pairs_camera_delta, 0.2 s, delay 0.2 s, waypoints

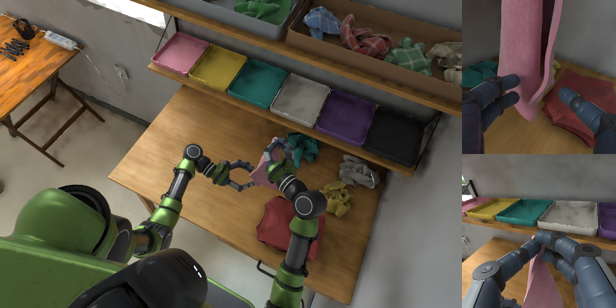R 152 -33 955, 4 -74 67, 100 5 -1, 0, tips 0 -6 145, 12 4 146, -12 5 147. L 73 86 1151, 96 8 27, 7 86 -50, 45, tips 0 32 145, 12 -30 147, -12 -31 147. Base. Camera 2017, 1 -50 -86

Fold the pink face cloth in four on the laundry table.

R: position x=+0 y=+0 z=+0 rotation rx=-0.1 ry=+0.4 rz=-0.2 grip=+1 thumb thumb_x=+0 thumb_y=+19 thumb_z=-10 index index_x=+0 index_y=-15 index_z=-8 middle middle_x=+0 middle_y=-15 middle_z=-7 | L: position x=+0 y=+0 z=+0 rotation rx=+0.1 ry=-0.2 rz=-0.6 grip=+1 thumb thumb_x=+0 thumb_y=+0 thumb_z=+0 index index_x=+0 index_y=+0 index_z=+0 middle middle_x=+0 middle_y=+0 middle_z=+0 | base forward=+0 left=-1 turn_left=+0.0
